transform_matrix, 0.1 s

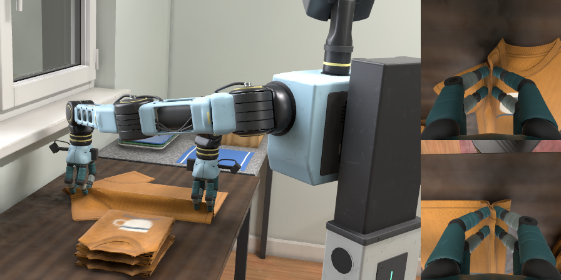R 340 140 41, 0 0 -100, -66 76 0, 0, tips 18 -7 131, 19 10 131, -19 10 131, -19 -7 131. L 606 377 40, 0 0 -100, 66 -75 0, 2, tips 19 9 131, 19 -9 131, -19 -11 128, -19 7 128. Base. Camera -834 1040 602, 77 -59 -25, -60 -80 6
right matrix: -0.755 -0.655 0.004 0.340 -0.655 0.755 0.000 0.140 -0.003 -0.003 -1.000 0.041; gripper: 0.000; thumb: 0.018 -0.007 0.131; index: 0.019 0.010 0.131; middle: -0.019 0.010 0.131; ring: -0.019 -0.007 0.131
left matrix: 0.753 0.658 0.001 0.606 0.658 -0.753 0.001 0.377 0.002 0.000 -1.000 0.040; gripper: 0.002; thumb: 0.019 0.009 0.131; index: 0.019 -0.009 0.131; middle: -0.019 -0.011 0.128; ring: -0.019 0.007 0.128
base: 0.000 0.000 0.000

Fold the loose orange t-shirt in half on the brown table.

right matrix: -0.755 -0.655 0.002 0.344 -0.655 0.755 -0.003 0.137 0.000 -0.003 -1.000 0.057; thumb: 0.018 0.016 0.117; index: 0.019 -0.024 0.109; middle: -0.019 -0.025 0.108; ring: -0.019 0.026 0.108
left matrix: 0.754 0.657 0.000 0.611 0.657 -0.754 0.001 0.373 0.001 -0.001 -1.000 0.055; gripper: 0.000; thumb: 0.019 -0.014 0.118; index: 0.019 0.023 0.109; middle: -0.019 0.013 0.115; ring: -0.019 -0.017 0.112
